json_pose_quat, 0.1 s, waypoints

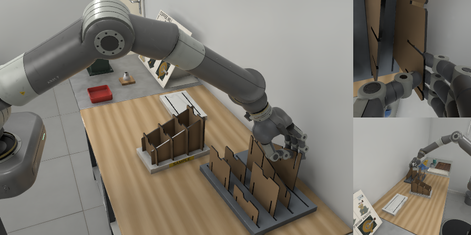R 876 -12 152, 54 -8 -84, 80 36 48, 0, tips 0 4 169, 30 21 181, 0 21 182, -30 21 182. Camera 415 -767 825, 13 83 -55, 99 -16 -1
{"arm": {"position": [0.876, -0.012, 0.152], "rotation": [0.255, 0.552, 0.784, 0.128], "gripper": 0.000, "thumb": [0.000, 0.004, 0.169], "index": [0.030, 0.021, 0.181], "middle": [0.000, 0.021, 0.182], "ring": [-0.030, 0.021, 0.182]}}

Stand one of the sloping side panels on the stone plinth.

{"arm": {"position": [0.845, 0.072, 0.177], "rotation": [0.255, 0.556, 0.781, 0.130], "thumb": [0.000, 0.009, 0.168], "index": [0.030, 0.010, 0.178], "middle": [0.000, 0.010, 0.178], "ring": [-0.030, 0.010, 0.178]}}
